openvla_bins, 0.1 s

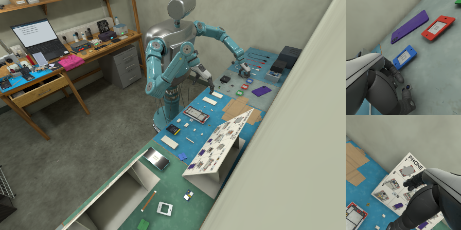R 166 -157 884, 2 68 73, 77 45 -45, 96, tips 15 -12 123, 21 106 124, 4 106 125. L 644 -345 1447, 2 68 73, -79 -44 43, 9, tips 18 -30 106, 18 -64 108, 6 -43 74. Base. Camera 846, -2 -68 -73

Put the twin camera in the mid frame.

128 128 128 128 128 128 255 128 128 128 128 128 128 128 128 128 128 128 128 128 128 128 23 128 128 128 128 128 128 128 128 128 128 128 128
